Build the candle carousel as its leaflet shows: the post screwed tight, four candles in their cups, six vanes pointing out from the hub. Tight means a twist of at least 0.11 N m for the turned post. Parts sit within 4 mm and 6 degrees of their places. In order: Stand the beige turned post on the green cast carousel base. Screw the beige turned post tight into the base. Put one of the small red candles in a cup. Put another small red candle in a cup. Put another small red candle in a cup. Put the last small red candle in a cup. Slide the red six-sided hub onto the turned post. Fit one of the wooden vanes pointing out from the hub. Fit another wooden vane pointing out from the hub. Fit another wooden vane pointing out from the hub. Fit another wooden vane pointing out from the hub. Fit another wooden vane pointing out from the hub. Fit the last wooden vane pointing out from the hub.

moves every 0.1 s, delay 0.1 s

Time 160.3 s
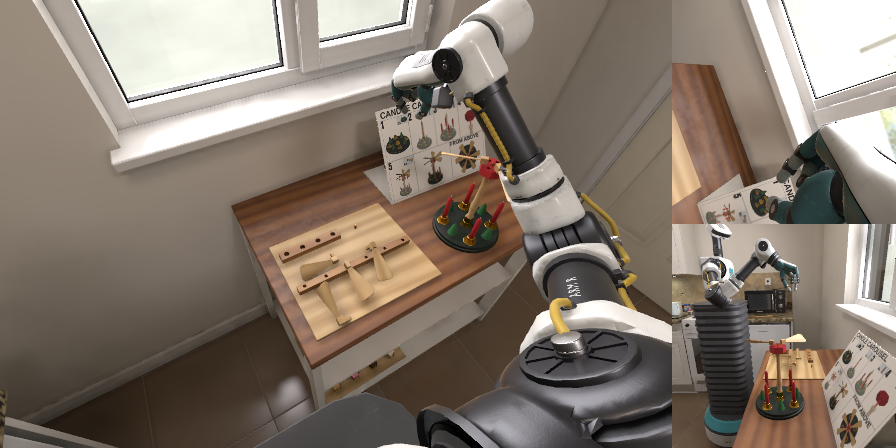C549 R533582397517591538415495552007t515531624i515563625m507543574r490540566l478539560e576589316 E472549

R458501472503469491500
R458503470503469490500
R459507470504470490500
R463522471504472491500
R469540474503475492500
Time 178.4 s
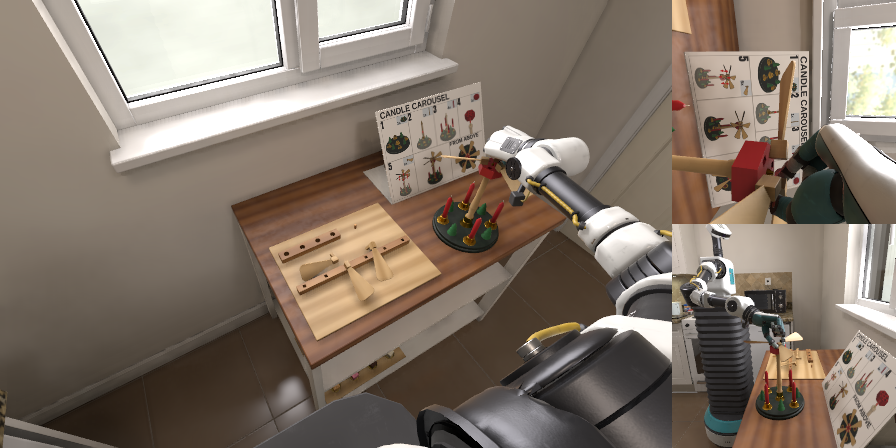C549 R603628421540568561423488563003t516534624i516560626m507545563r490543556l478542551e596584298 E472549

R498481498
R494467499501502503500i500501499m500499503r500499502l500499502
R488455499500505506500m500498504r500499504l501498503
R480446501500508509500m499499507r500497505l501498506
R475440503500510512500t499499500r500499506
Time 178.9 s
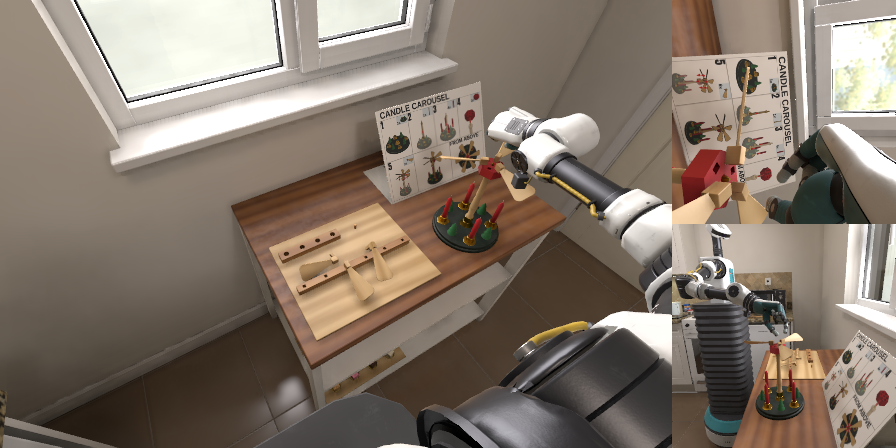C549 R600614422539570560427484567006t516532624i515563625m507543566r490541559l478540553e600575297 E472549

R474440504500511513500
R476443503500511512500m500500502r500501503l500500502
R477447503501511512500m500500502r500500502l500500502
R477451502501511513500m500500502r500500502
R475455501500511514500m500500502
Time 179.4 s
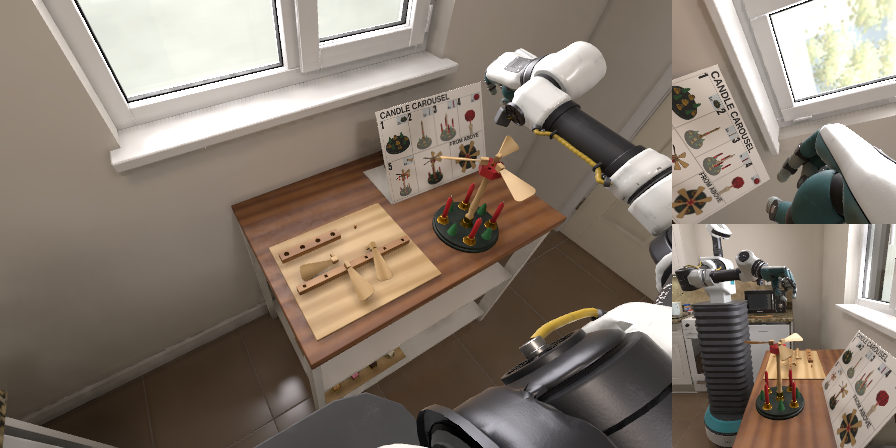C549 R588585424534578553447469579007t515531624i515563625m506543572r490540565l478539559e600567301 E472549

R469462497500515518500m500500502
R463470492500520522500
R462483487500522524500
R463492483501522526500
R465498482501522526500
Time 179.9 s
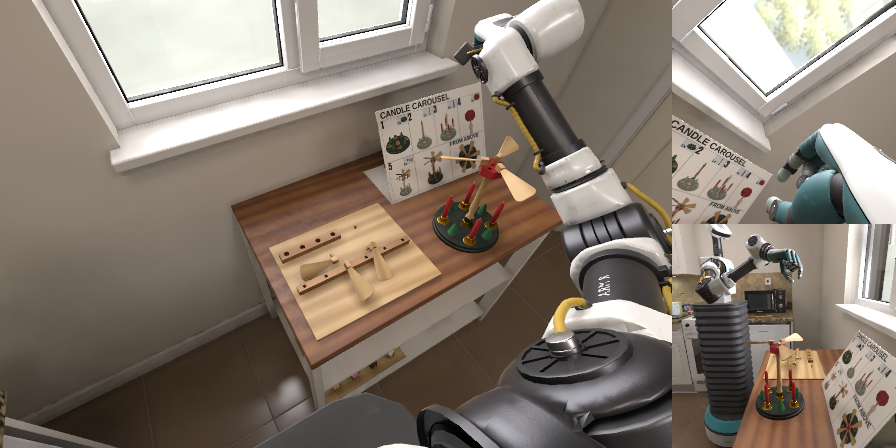C549 R570571420518587545488456589007t515531624i515563625m506543574r490540566l478539559e586581312 E472549

R466499483500522525500
R464499484500523526500
R463499484500523526500
R463499484500522526500
R464502483500522525500
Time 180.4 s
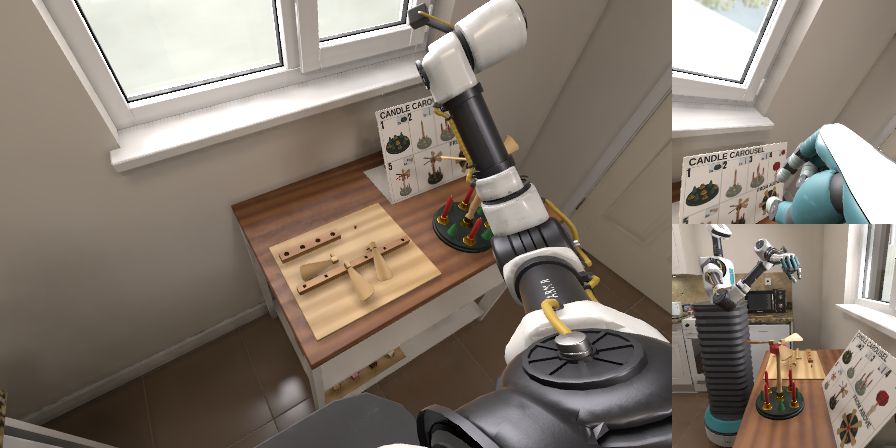C549 R551571412493589544544463582007t515531624i515563625m506543574r490540566l478539559e567594318 E472549

R466511481499522525500
R467524480499521524500
R476542482500516519500
R483558484500512514500
R491565486500508510500
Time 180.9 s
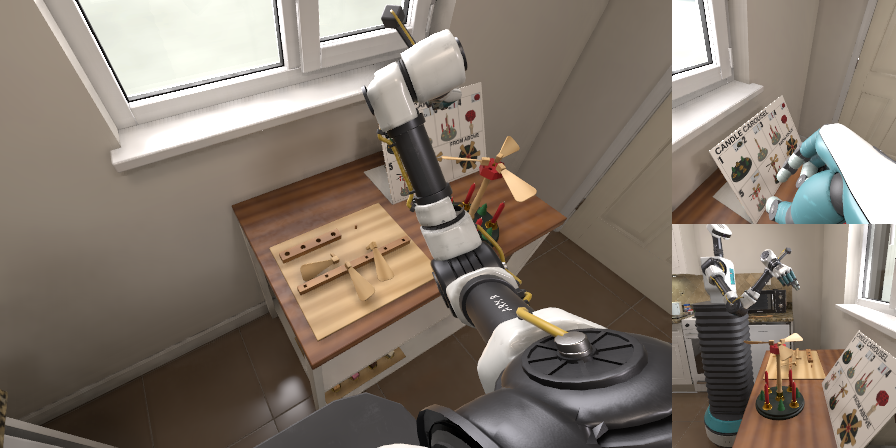C549 R536584404474582551579488560007t515531624i515563625m506543574r490540566l478539559e548606316 E472549

R493566487500506508500
R494564488500506507500
R494566487500506507500
R494565486500506507500
R494567485500506507500
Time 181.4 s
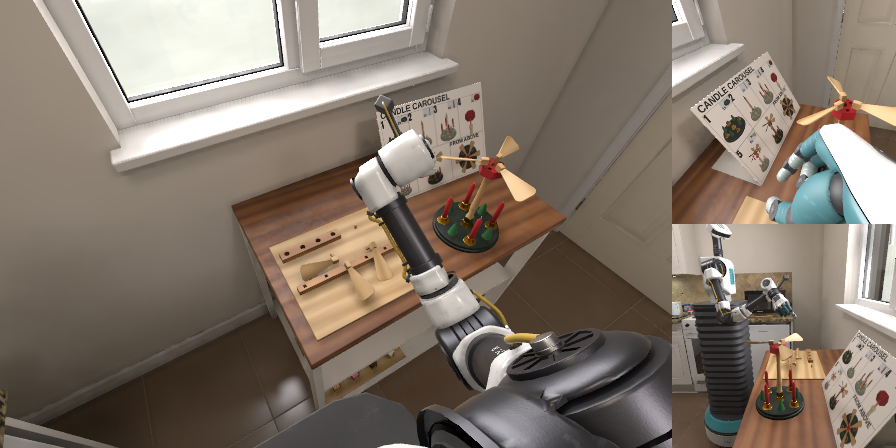C549 R532619398469578554587500550007t515531624i515563625m506543574r490540566l478539559e549621296 E472549

R495565487500506507500
R495565488500506507500
R495565488500506507500
R494564488500505507500
R495558489500505506500
